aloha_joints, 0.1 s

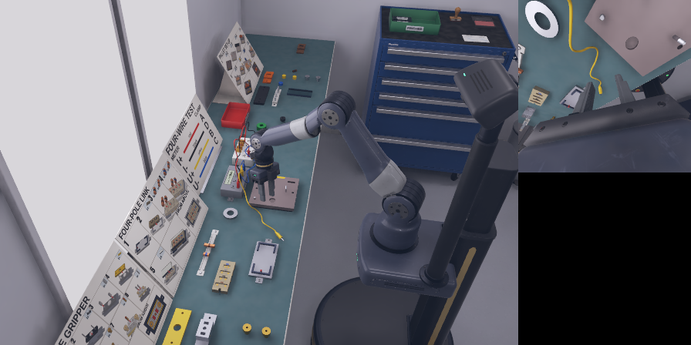R joints 19 50 74 12 69 7, 524 -115 102, -14 26 -96, -53 -83 -15, 40. Torso joints 458. Base. Camera 306 1166 1335, 14 -74 -65, -98 -19 0
[0.335, 0.877, 1.287, 0.213, 1.202, 0.115, 0.36, 0.458, 0.000, 0.000, 0.000]

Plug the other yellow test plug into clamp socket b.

[0.298, 0.943, 1.225, 0.275, 1.401, 0.263, 0.36, 0.458, 0.000, 0.000, 0.000]
